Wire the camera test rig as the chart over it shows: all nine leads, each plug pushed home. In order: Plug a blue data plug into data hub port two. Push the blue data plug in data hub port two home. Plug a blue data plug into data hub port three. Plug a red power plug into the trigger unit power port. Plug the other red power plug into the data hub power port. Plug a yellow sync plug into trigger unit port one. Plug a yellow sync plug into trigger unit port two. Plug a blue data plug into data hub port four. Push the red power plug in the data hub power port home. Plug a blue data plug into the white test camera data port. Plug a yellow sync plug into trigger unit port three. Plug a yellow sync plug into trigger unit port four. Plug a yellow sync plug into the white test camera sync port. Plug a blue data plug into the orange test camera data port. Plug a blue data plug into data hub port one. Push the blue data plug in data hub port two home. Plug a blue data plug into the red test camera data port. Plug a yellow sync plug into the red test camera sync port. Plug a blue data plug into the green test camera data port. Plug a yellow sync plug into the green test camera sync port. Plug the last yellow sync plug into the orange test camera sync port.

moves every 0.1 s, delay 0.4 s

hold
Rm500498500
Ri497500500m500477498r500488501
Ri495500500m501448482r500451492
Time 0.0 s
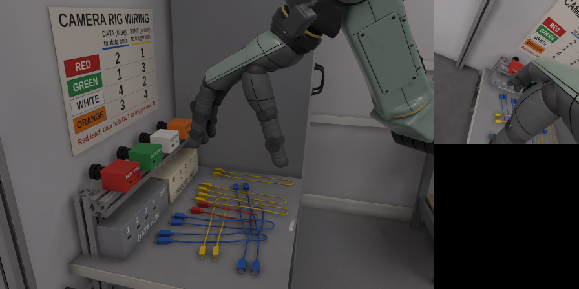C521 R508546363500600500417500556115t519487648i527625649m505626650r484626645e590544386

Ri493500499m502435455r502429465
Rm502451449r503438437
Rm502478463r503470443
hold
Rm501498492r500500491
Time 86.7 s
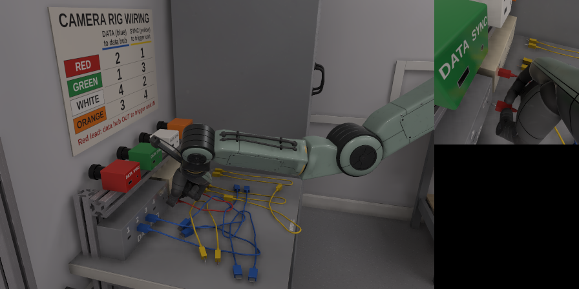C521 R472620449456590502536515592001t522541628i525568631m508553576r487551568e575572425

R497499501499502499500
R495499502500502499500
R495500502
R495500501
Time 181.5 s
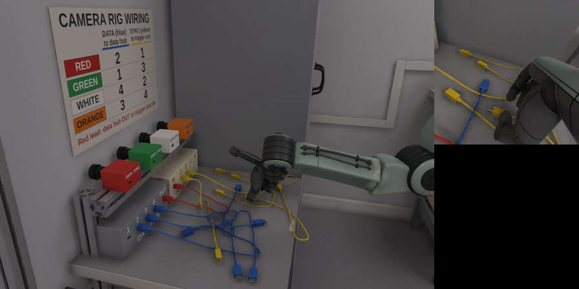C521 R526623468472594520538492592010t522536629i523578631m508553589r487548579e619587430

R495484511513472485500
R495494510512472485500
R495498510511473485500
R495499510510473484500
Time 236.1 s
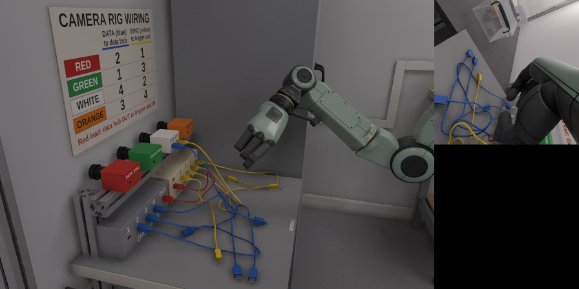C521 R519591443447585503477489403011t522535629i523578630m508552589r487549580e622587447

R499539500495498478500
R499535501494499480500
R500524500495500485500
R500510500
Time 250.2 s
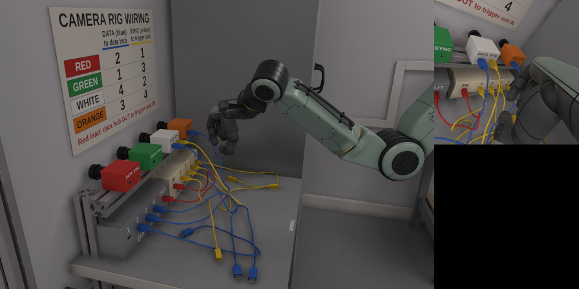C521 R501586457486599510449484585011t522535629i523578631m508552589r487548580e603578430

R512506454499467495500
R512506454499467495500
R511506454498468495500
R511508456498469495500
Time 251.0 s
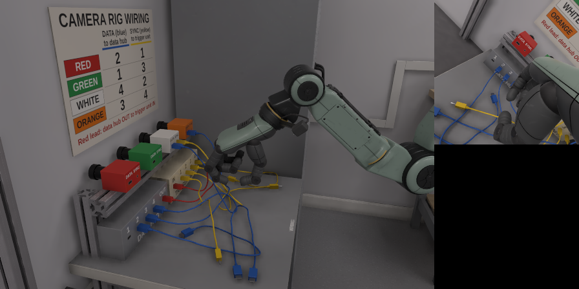C521 R510591416496600504400496501011t522535629i523578631m508552589r487548580e613584427

R498543491
R498540493
R499524496
hold
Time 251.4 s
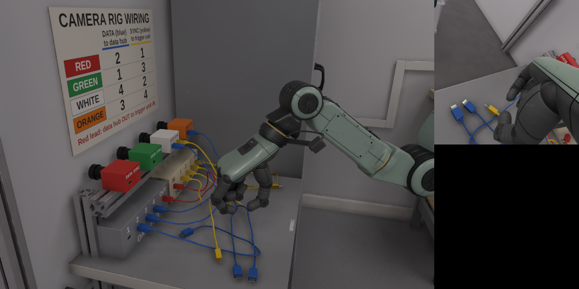C521 R513601403500600502404500473011t522535629i523578631m508552589r487548580e616585426

hold
R500502500i500499500
R497511500t500503500i501496500
R495520499t500502499i500497499
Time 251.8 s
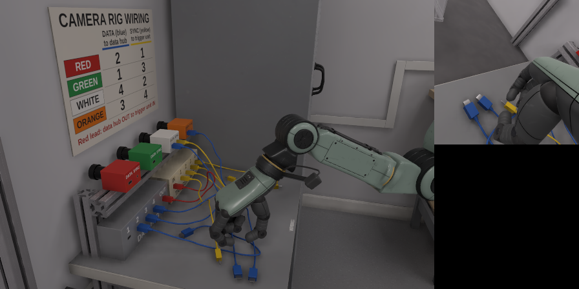C521 R512617400500600501404501472011t522535629i523578631m508552589r487548580e620587426

R496523499t501510496i502490495m500500498r500500497
R498522499t500501500i500498500m500500501r499500500
R499519500t500501500i500498500m500500501r499500500
R500516500t500507497i501492497m500500498r500500499
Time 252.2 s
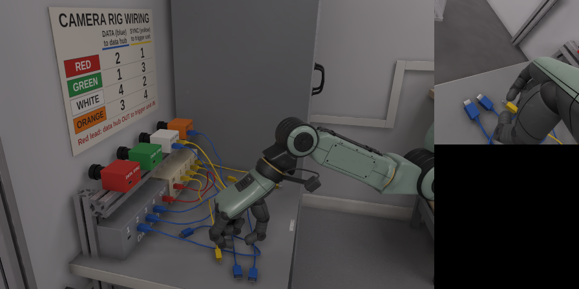C521 R512619400500600501404500473010t522536629i523577631m508552589r487548580e621587426

R500509500t500499501i500501501m500501500r501500501
Rt500502499i500497499m500500499r501500500
R500500500t500495503i499506503m500500502r500500502
Ri499505502
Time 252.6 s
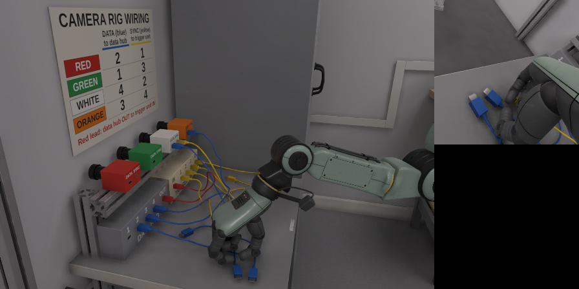C521 R511628399500600501404501473003t523540628i524572630m508552589r486548579e622588426

Rt500500502i500501502
Rt500505501i500497502
hold
Rt499505500i500496501
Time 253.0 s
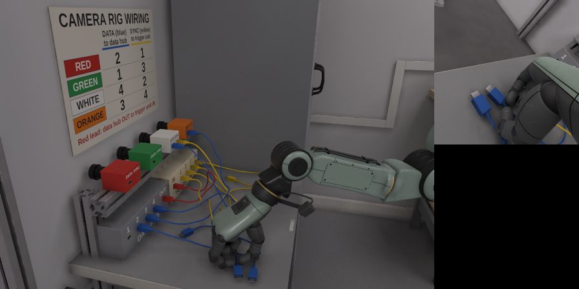C521 R511631399500600501404500473000t523542627i525569629m508552589r487548579e622588426

Rt500504500i501495501
Rt500504500i501495500
R501502500500501500500t500504500i500501500
R500498498499504500500t500504497i500496498r500500499
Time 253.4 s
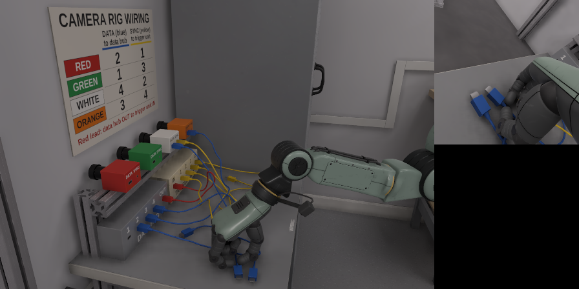C521 R510630399500600501404500473000t523544629i525568630m508552589r486548580e622588426

R499494496499509499500t502514491i502487492m500500497r500500497
R498492494499515500500t504521486i505478486m500499496r500500496
R497493493498520500500t503517489i503483489
R496496492497523500500t501514492i500486492m500500496r500500496
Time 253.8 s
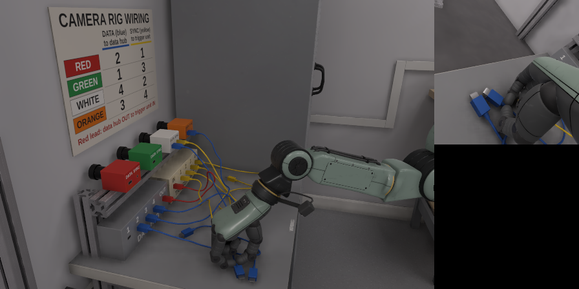C521 R510630399500600500404500474000t522547630i525566631m508552589r486548580e622588426

R495498491497524501500t502511494i502489494m500500496
R496500492497525501500t502508495i502491495r500500497
R495500492496525501500t501506497i500493497m500501498r500501498
R494500493497525502500t499503498i497496498m500501500r500501500
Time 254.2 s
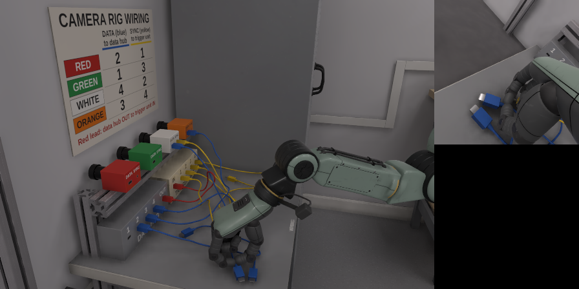C521 R510628397500600498400500495000t522549628i526564630m508552586r486548577e622588423

R492501494497525502500m500501502r500501501
R491502494497525503500t501504498m500500503r500500502
R490501494497525503500r500500502
R490501495497525503500
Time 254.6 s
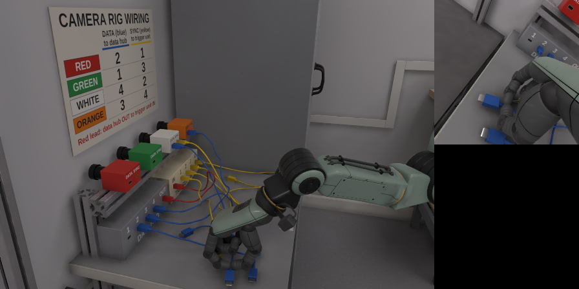C521 R507627393497600492406500533000t523548629i527564631m508552582r487549573e620586419

R490502496497525504500t501505497i501495497
R490502496497525504500t501506497
R490502498497525504500
R489503499498525505500t501507497i500494497
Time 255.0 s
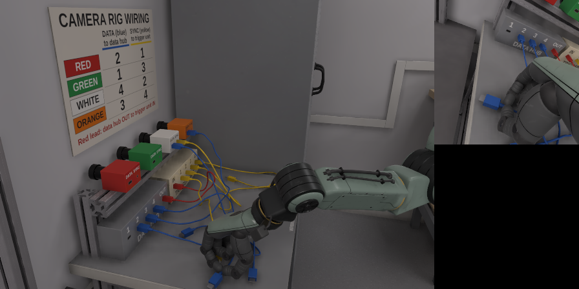C521 R503628390490599490426499567000t522547629i525564631m508553584r487549575e613582412

R488504500498524505500i501493496m500500499
R489503501499521504500t501508496r500500499
R491503500499518503500t502508496i502492496
R494502500499512502500t502509495i502492495
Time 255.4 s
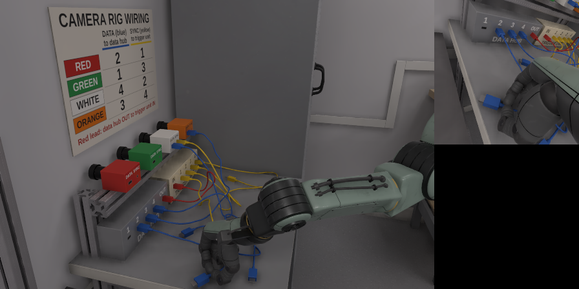C521 R498629389480598491457499590000t522547629i525564631m508553585r486549575e604575405

R498501501500505500500i502491495m500500499r500500499
Rt502510495
R500501500500500500500t501507496i500493496
Rt500504498i498496498
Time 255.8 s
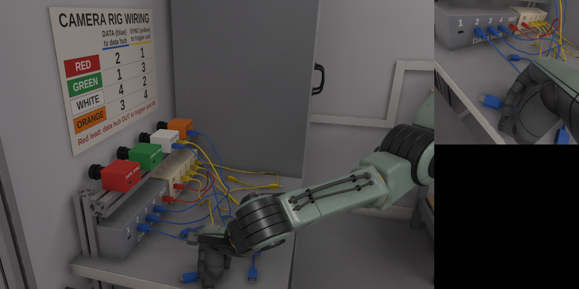C521 R493630389471596498489499599000t522548629i525564631m508553584r486549575e593562398

Rm500500501r500500501
R500501500t501503499i500498499m500500502
Rt501497499i500504499m500500503r500499503
Rt501490502i499511500m500499504r500499505
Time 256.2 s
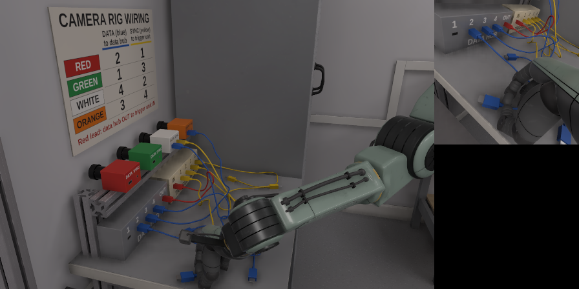C521 R493630389471596499494499600000t523548629i527564631m508553583r486549574e591559397

Rt500488501i498513500m500499504r500499505
Rt500488501m499500504
R500501500t499490500
Rt500492501
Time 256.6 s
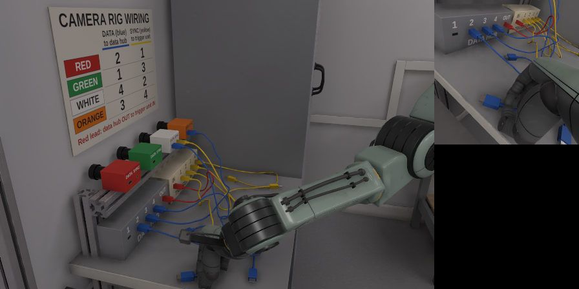C521 R492630389471596499494499600000t522547629i525565631m508552585r487549575e590559397

hold
Rt500497501
R500500500t500501500i500498499
R500497500t500507498i501493497m500500497r500500497
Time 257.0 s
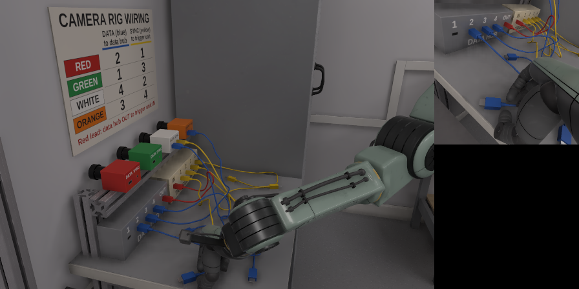C521 R492630389471596499494499600010t522536628i523577630m508552589r487548580e591559397

R500492500t501513496i502488495m501500496r500500496
R500486500500498500500t501514495i502488495
R500481500501495501500t500497502i499506503m500500502r500500502
R500479501503489502500
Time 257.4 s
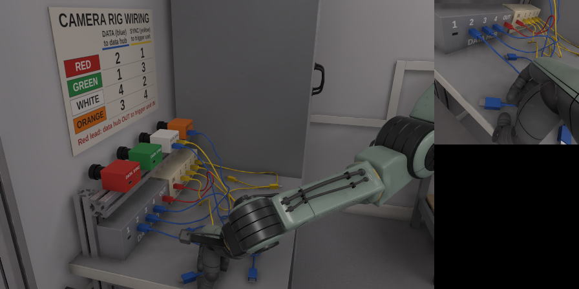C521 R492630389471596499494499600013t523533628i523577630m507552590r487548580e591560397

R499480500505482502500
R499481500506478503500t499496501
R498482500507474504500i500501500
R498484501508470505500
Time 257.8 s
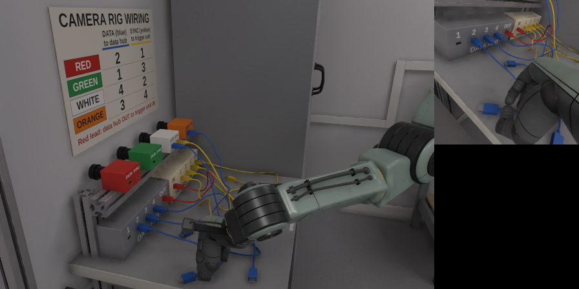C521 R492623389470595498488498599000t523542626i524571628m508552587r487548578e593563399

R498487501508468506500
R498492501509468506500
R498495501509468506500
R498496501509469507500
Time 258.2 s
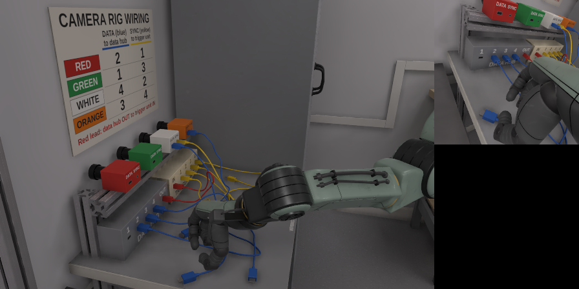C521 R491615389467594496453488588010t522535628i524578631m508552589r487548579e603573404

R498497501509471507500
R499499501509473507500
R499499500508475507500
R498499500507478506500
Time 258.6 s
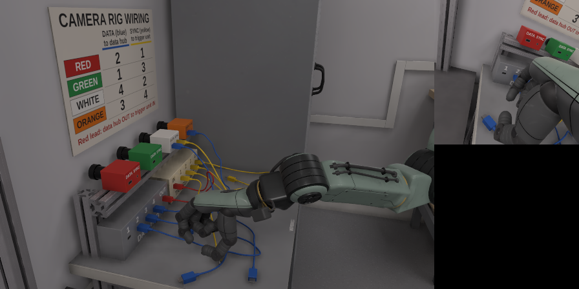C521 R490611389463593491420473553011t522535628i524578631m508552589r487548579e615583413

R498499501506480505500
R498500501506481505500
R498500501506482505500
R499499501506482505500
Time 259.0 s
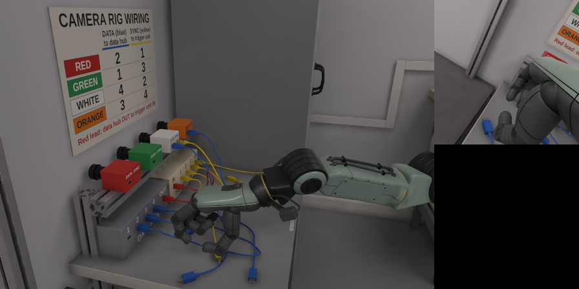C521 R489610389459590488409460513011t522535628i524578631m508552589r487548579e622587420

R499499501507482505500
R498500501507482505500
R498500501507482505500
R498499501507482505500
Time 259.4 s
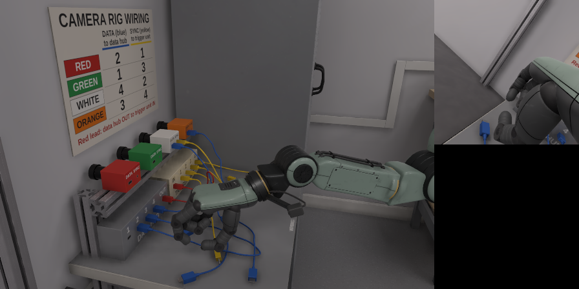C521 R489610389456589485413454483011t522535628i524578631m508552589r487548579e623588424

R498499501508481506500
R498499500508480506500
R498499500509479507500
R498500501511477508500
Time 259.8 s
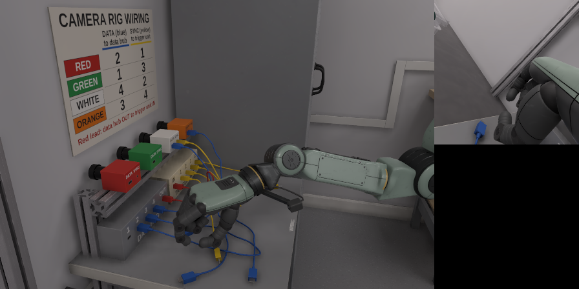C521 R488610389453587483426451455011t522535628i524578631m508552589r487548579e620587427

R498500501512475508500
R498500501513474509500
R497500500514473510500
R497501501515472510500
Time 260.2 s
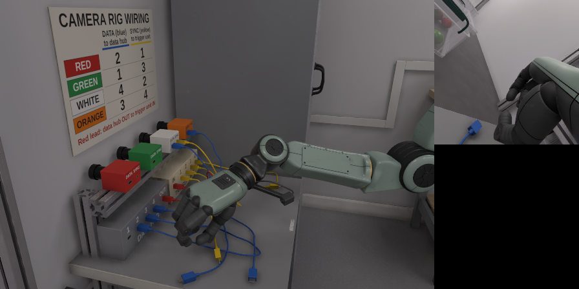C521 R487609389449584480450452428011t522535628i524578631m508552589r487548579e614585430

R498501501516472510500
R498503501516474510500
R498505501515477509500
R498512500511482507500
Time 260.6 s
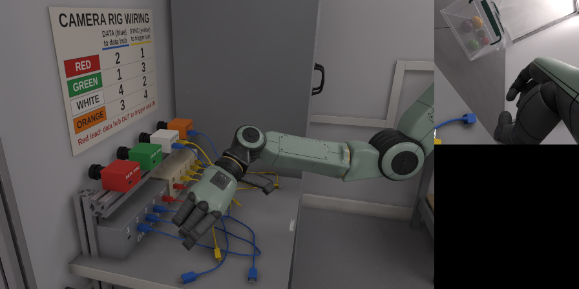C521 R486609389445580476491465407011t522535628i524578631m508552589r487548579e603578432

R499519500507489504500
R500515500503495502500
R500505500501498501500
hold
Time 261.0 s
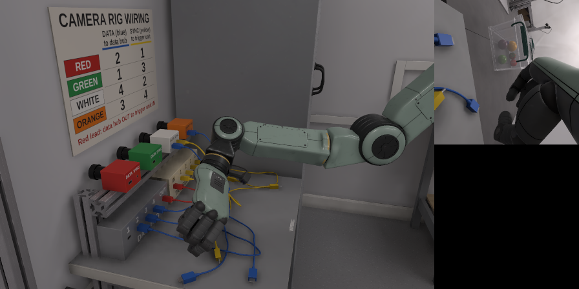C521 R485611389442577472531489406011t522535628i524578631m508552589r487548579e591569433

hold
R501512500500498499500
R502523500501495499500
R503524498
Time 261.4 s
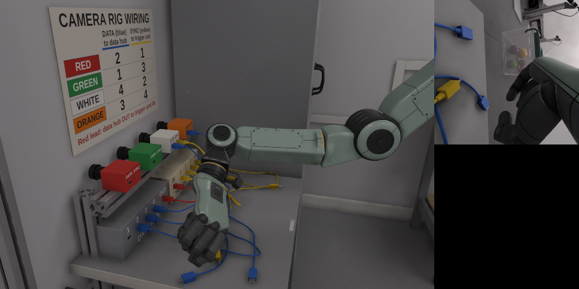C521 R485616389442576471538494408011t522535628i524578631m508552589r487548579e588566433

R503520495500499500500
R503517496
R501513499
R500508500
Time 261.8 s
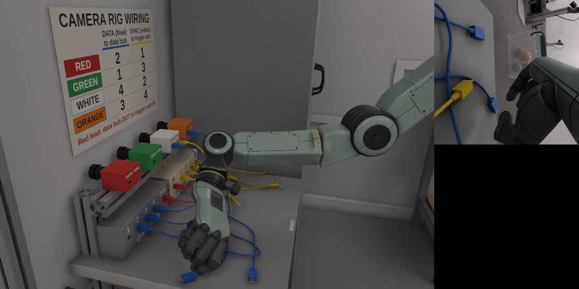C521 R485622389444577469542494410011t522535628i524578631m508552589r487548579e586563433

hold
hold
Rt501501501i500498500
Rt501504501i500495500
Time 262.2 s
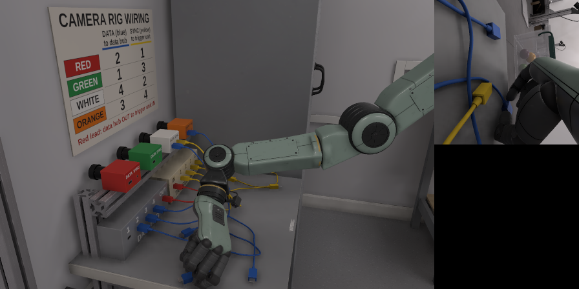C521 R486629388444577468543494410010t522535628i524578630m508552589r487548579e584562432

hold
Ri501495500
Ri501495500
Ri501495500
Rt501497500i500499500
Rt501501498i501497498m500500499r500500499
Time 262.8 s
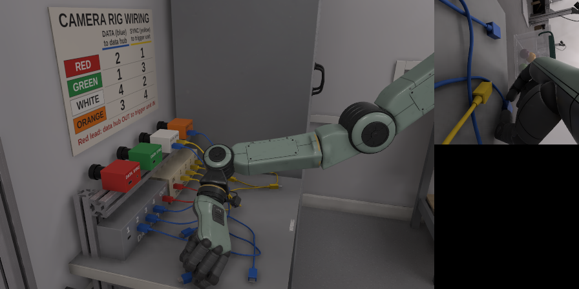C521 R486629388444577468543494410006t522538628i524575631m508552589r487548579e584562432

Rt501505497i501494496m500500496r500500496
Rt501509496i501491495
Ri501492497m500500496r500500496
Rt501508498i501491497m500500496r500500497
Rm500500496r500500497
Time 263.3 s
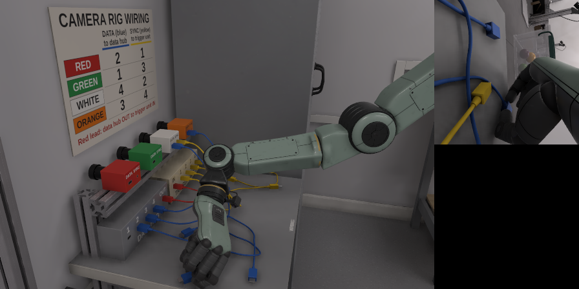C521 R486629387444577468543494410005t522538628i524573630m508552589r487548579e584562432

Rt501508497m500500496r500501497
Rt501509497i502490496m500500496r500501497
hold
R500502501m500500497r500501497
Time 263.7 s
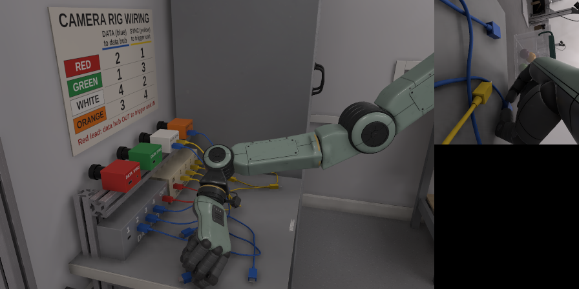C521 R486629387444577468543494410003t522540627i524571630m508552584r487548574e584561432

R500497501
R500491501m500501498r500501498
R498484501500502500500t501507497i501492496r500501498
R496481502500504500500t501504498i501495497m500502498r500502498
